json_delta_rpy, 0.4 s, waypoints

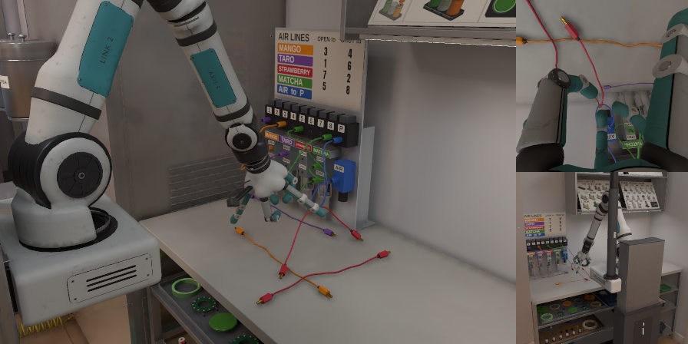R 567 106 148, 49 9 -87, 68 59 45, 31, tips 0 -23 132, 111 -36 131, 14 19 133, -14 19 132, -113 -37 129. Base. Camera -85 -710 594, 55 77 -32, 81 -58 0

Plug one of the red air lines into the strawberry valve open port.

{"arm": {"position": {"x": -9.0, "y": -14.7, "z": -24.7}, "rotation": {"roll": -5.1, "pitch": 8.7, "yaw": 23.2}, "thumb": {"thumb_x": 0.0, "thumb_y": 0.2, "thumb_z": 0.7}, "index": {"index_x": 2.0, "index_y": -0.6, "index_z": -2.0}, "middle": {"middle_x": 0.4, "middle_y": -0.5, "middle_z": 0.2}, "ring": {"ring_x": 0.0, "ring_y": 0.1, "ring_z": -0.2}, "little": {"little_x": 0.6, "little_y": 0.4, "little_z": -0.2}}, "base": {"forward": -0.1, "left": 0.0, "turn_left": 0.0}}
